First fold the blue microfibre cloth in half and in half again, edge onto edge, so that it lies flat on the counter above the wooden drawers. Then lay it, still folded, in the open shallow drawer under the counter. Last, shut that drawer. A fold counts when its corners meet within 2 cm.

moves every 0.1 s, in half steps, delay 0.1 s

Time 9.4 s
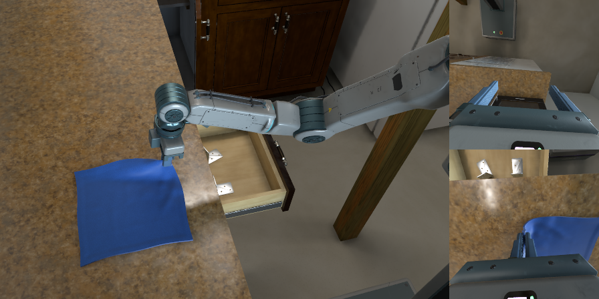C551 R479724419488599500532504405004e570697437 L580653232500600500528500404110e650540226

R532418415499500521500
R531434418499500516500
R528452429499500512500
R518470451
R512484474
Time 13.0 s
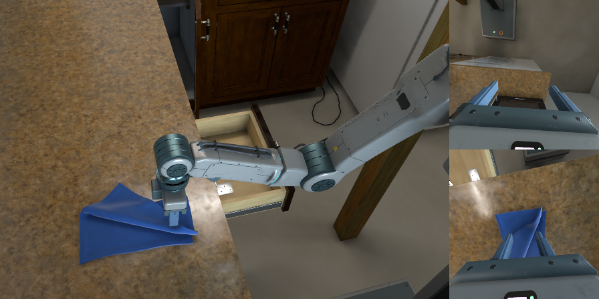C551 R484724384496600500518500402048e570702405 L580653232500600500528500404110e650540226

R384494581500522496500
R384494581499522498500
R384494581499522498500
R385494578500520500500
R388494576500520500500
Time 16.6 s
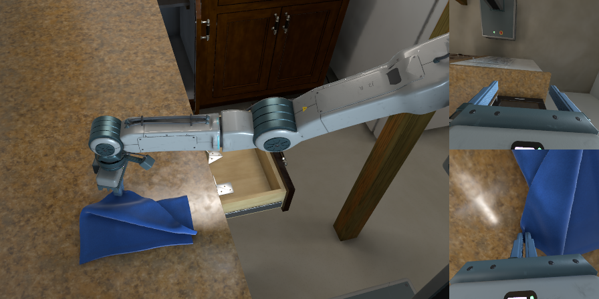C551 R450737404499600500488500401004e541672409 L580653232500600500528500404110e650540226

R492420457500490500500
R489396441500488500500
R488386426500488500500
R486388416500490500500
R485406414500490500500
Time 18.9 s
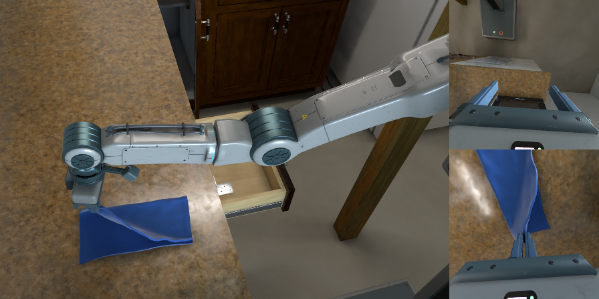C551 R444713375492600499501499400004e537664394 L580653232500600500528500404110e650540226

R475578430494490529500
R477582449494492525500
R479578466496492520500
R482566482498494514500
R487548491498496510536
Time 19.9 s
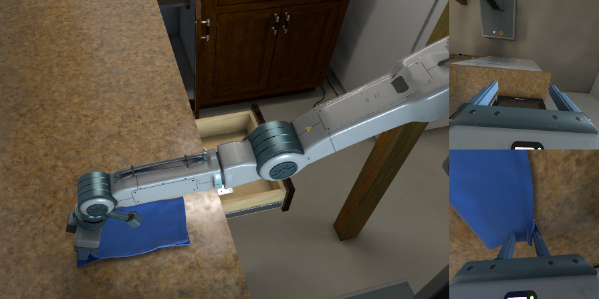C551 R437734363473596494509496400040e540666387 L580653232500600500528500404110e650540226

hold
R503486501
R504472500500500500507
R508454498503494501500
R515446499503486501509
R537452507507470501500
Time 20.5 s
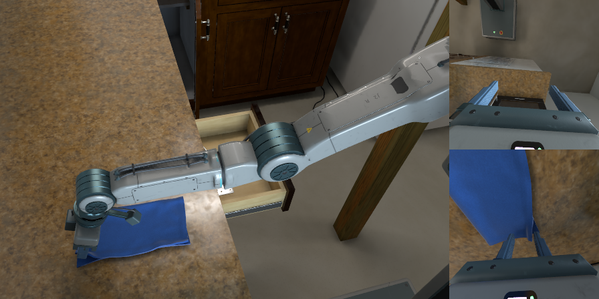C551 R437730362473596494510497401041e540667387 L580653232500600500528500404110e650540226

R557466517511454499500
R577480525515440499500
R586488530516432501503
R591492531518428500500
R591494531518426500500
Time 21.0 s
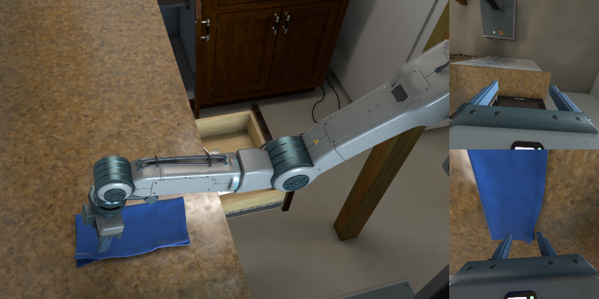C551 R448724366474596493542504409052e549681391 L580653232500600500528500404110e650540226

R593496531518424500500
R593496531518424500503
R592496533520424499500
R592496533520426499500
R592496533520426499500
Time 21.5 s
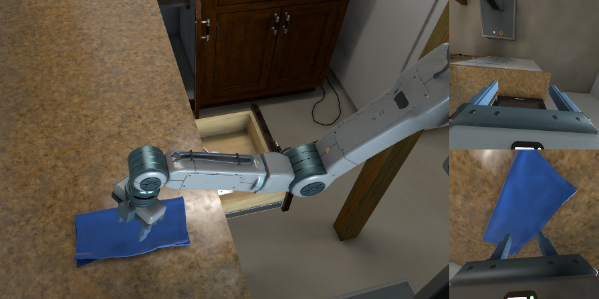C551 R465723371477597493579514441055e561695397 L580653232500600500528500404110e650540226

R592496533517426498503
R591496531517424498500
R591496531517424498500
R589496532520426499500
R586496531518428500500
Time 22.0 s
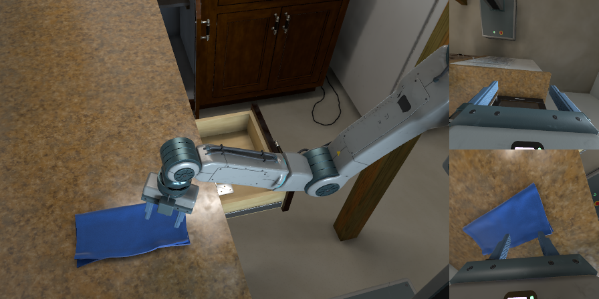C551 R483723377481598494597519488058e572704403 L580653232500600500528500404110e650540226

R573496527515440499500
R557496521511454499500
R536496514506472499500
R520498508
R509500505502494499500
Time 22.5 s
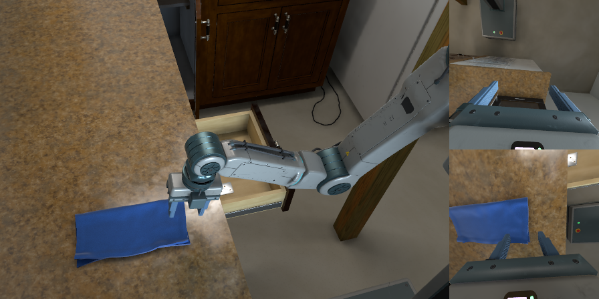C551 R494722382482598496596519522058e581709407 L580653232500600500528500404110e650540226

hold
hold
hold
R498510501500500500496
R495524498
R489546496499502498500
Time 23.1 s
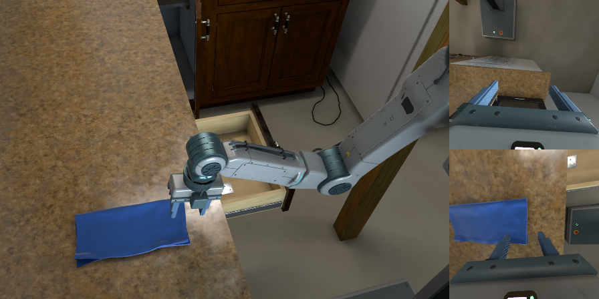C551 R494723382482598496595518524058e582710408 L580653232500600500528500404110e650540226

R487560495
R489560496
R493552499
R497538499
R498526501500500500489
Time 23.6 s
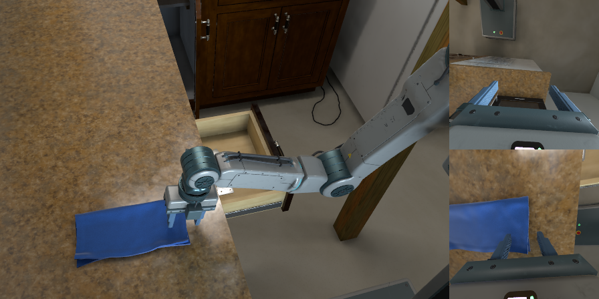C551 R492734381483599496596517523054e583710407 L580653232500600500528500404110e650540226

R498516501
R494508501500500500488
R488502499
R486502498500500500490
R483502497500500500490
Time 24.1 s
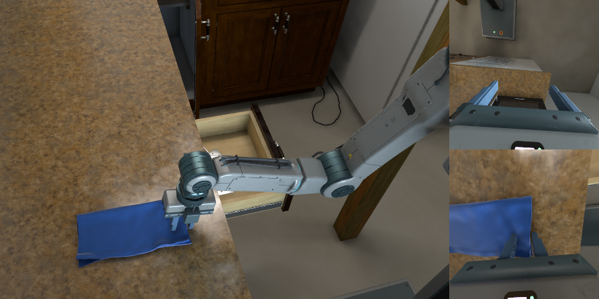C551 R491737380483599496596517523023e583710406 L580653232500600500528500404110e650540226

R483502497500500500490
R481502498500500500490
R483504497500500500490
R488504499
hold
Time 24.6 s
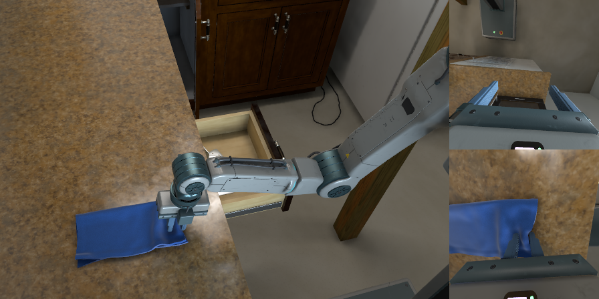C551 R487737380483599496596517523015e580709405 L580653232500600500528500404110e649540226

R498504501500500500494
R496500502500500500494
R487484500500500496500
R471462496502500490500
R451434490502500486500
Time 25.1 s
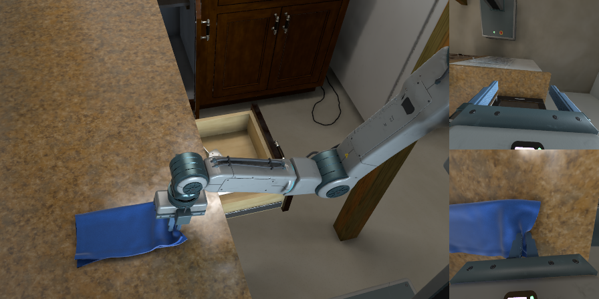C551 R486736379484599497596517523008e579708404 L580653232500600500528500404110e649540226

R433412486504500480500
R420402481504500480500
R413404480504500480500
R413422480504500485500
R421442483
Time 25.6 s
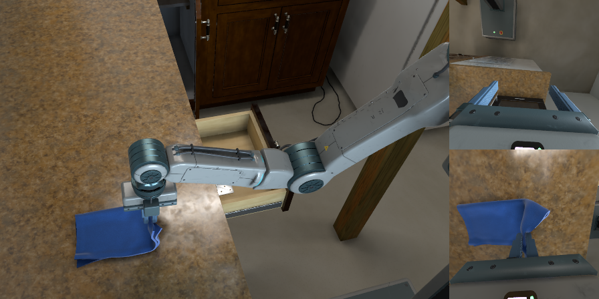C551 R472721376496600499597504523008e561695398 L580653232500600500528500404110e650540226

R446464489502500495500
hold
hold
R498494501
hold
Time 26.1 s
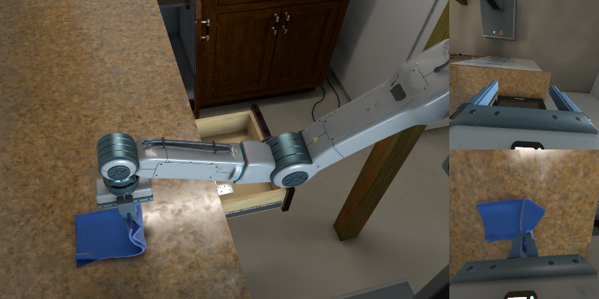C551 R463715374500600500597500523008e549683394 L580653232500600500528500404110e650540226

hold
hold
R478504495498500505500
R455512489496500511500
R425528483495498518500
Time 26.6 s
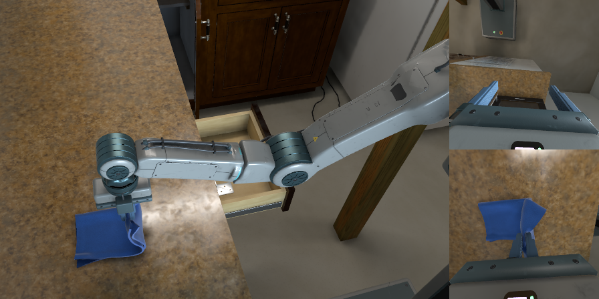C551 R462715373498600500597502523008e549682394 L580653232500600500528500404110e650540226

R409546477495498522500
R402558476496498524500
R409564477496498524500
R428556484496498520500
R451544490498498514533
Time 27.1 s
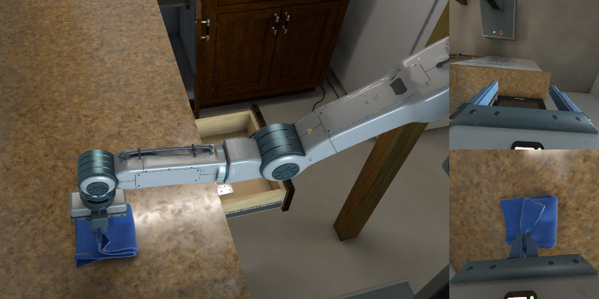C551 R445725369486599497596515524008e542672391 L580653232500600500528500404110e650540226

R473526495498500510500
hold
hold
hold
hold
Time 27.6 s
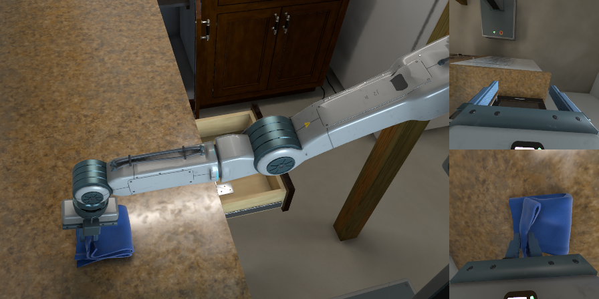C551 R439730367481598496595520524028e539665389 L580653232500600500528500404110e650540226

hold
hold
R504494503
R504488503
R501476502500500500507
R504460503
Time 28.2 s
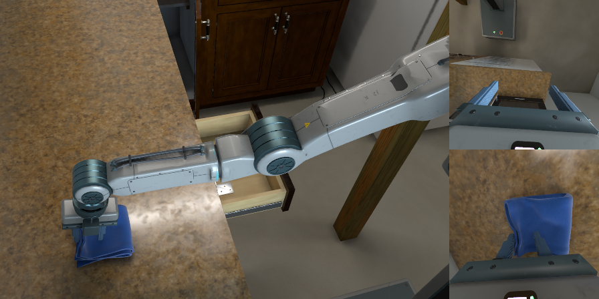C551 R439729367480598496595520524041e539665389 L580653232500600500528500404110e650540226

R510448502501500502512
R536450505499500503500
R563460507498502505506
R592472511496502506500
R608482512496502506500
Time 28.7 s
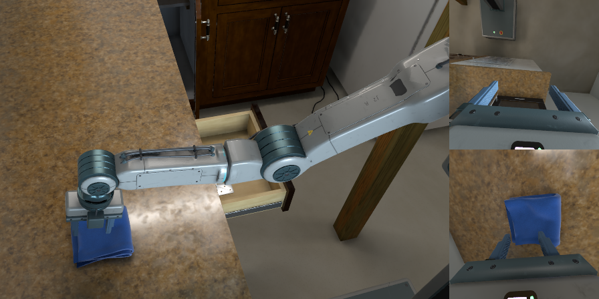C551 R444721368479598496595522524059e543673391 L580653232500600500528500404110e650540226

R599488512
R579494511497502504500
R550496507
hold
R510498502500500500500
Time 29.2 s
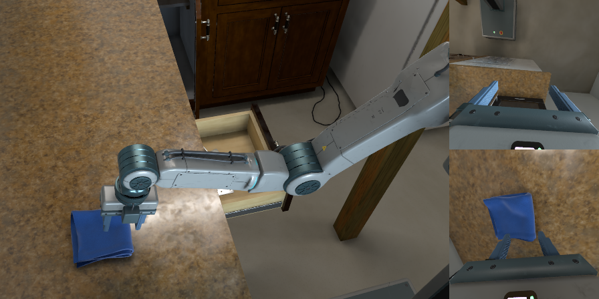C551 R459720370475597494594526522059e557691395 L580653232500600500528500404110e650540226

hold
hold
hold
R504496503
hold
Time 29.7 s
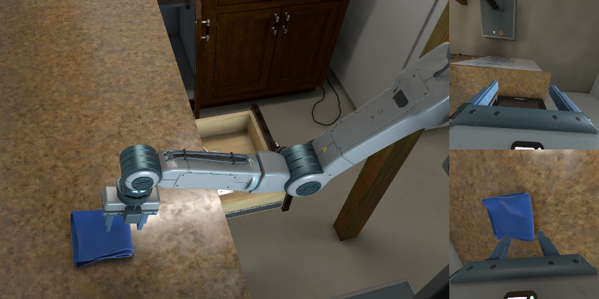C551 R460720370475597494594525522059e558692395 L580653232500600500528500404110e650540226

R502504508
R502514517500498500500
R502528532500496500500
R502540546
R503548552500494500500
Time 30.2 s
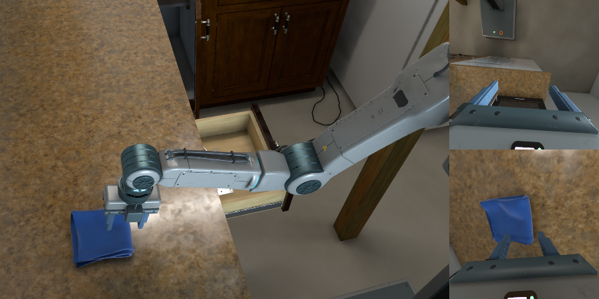C551 R460722372476597494594525523059e558693396 L580653232500600500528500404110e650540226

R504550549
R504546540500496500500
R503540525
R503534512
R503526505
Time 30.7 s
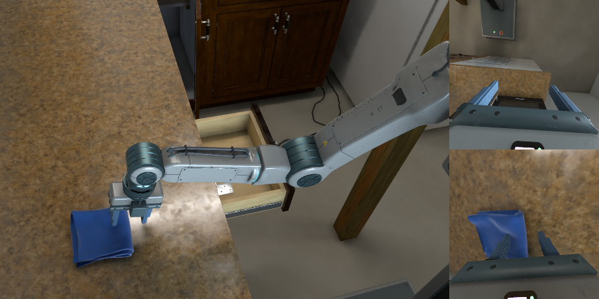C551 R460732380476597494593525526059e561695403 L580653232500600500528500404110e650540226

R498518501500500500489
R491510500
R485504496500500500477
R480500496
R479502494500500500473
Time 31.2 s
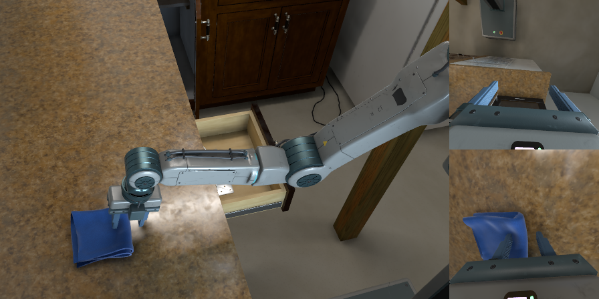C551 R459735380476597494593525526040e560695402 L580653232500600500528500404110e650540226

R478502495
R478502495500500500490
R478502495500500500490
R482502495500500500492
R488502497500500500492
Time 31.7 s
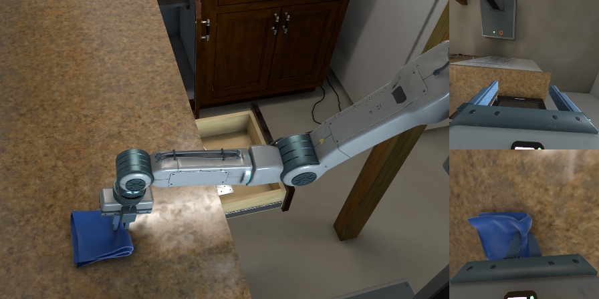C551 R454735378476597494593525526011e556691401 L580653232500600500528500404110e650540226

R496504500500500500495
R498504501500500500495
R501496502500500500495
R501480502
R501454502
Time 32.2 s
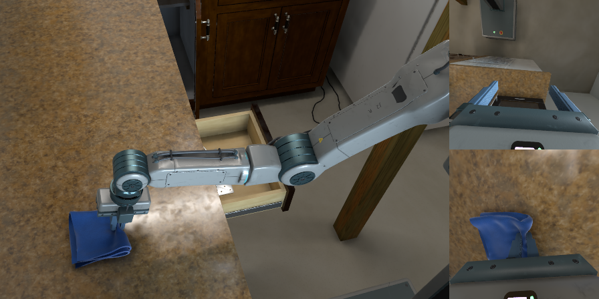C551 R453735378476597494593525526009e555690400 L580653232500600500528500404110e650540226

R504422503
R513394505
R531376509
R544382512
R545402514
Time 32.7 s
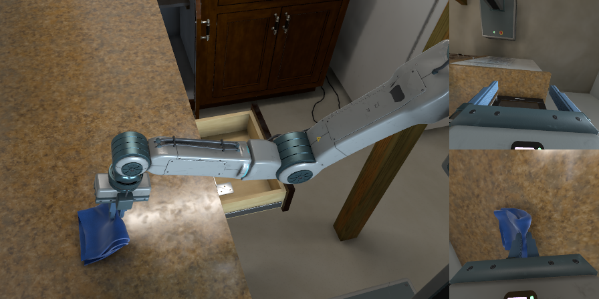C551 R455719379476597494593525526009e554689401 L580653232500600500528500404110e650540226

R537432511
hold
R511482504
hold
hold
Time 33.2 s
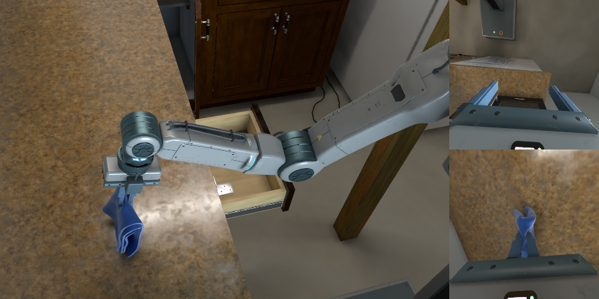C551 R460709380476597494593525526009e555690403 L580653232500600500528500404110e650540226

hold
hold
hold
hold
hold
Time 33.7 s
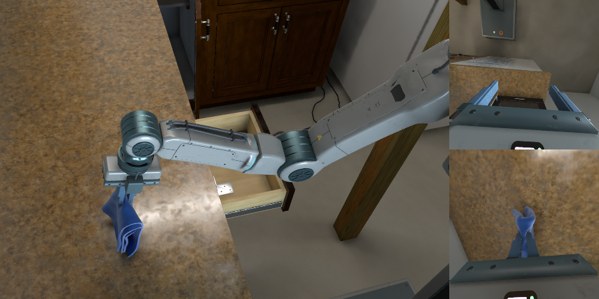C551 R460708380476597494593525526009e555690403 L580653232500600500528500404110e650540226

hold
hold
R504498503
hold
hold
R501498502
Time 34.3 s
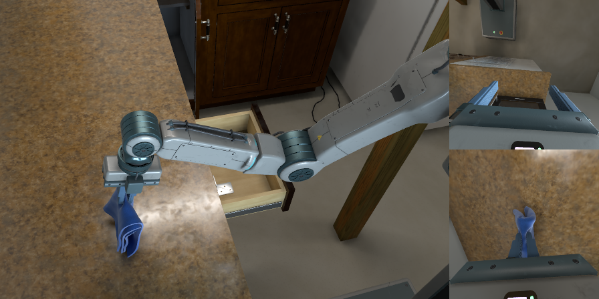C551 R460708380476597494593525526009e555690403 L580653232500600500528500404110e650540226

hold
R502498504
R511496519498506501500
R524496540497514499500
R542496573498526496500
R559496603497536495500
